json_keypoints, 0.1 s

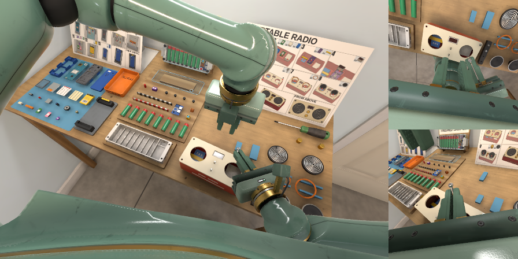R 334 -74 166, 84 42 -35, 45 -89 -2, 3. L 368 -25 249, 0 0 -100, -22 -98 0, 21. Base. Camera 109 11 638, 52 9 -85, 17 -98 0
{"right": {"points": [234.2, -125.2, 208.2, 329.4, -64.2, 166.5, 339.5, -84.5, 166.0]}, "left": {"points": [367.5, -25.6, 368.9, 363.2, -45.2, 248.8, 372.2, -5.4, 248.9]}, "base": [0.0, 0.0, 0.000]}

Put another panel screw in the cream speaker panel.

{"right": {"points": [235.8, -125.7, 200.4, 335.2, -62.2, 176.0, 344.5, -79.9, 175.9]}, "left": {"points": [356.9, -48.6, 364.5, 351.7, -68.5, 244.6, 362.7, -29.2, 244.5]}, "base": [0.0, -0.1, 0.000]}
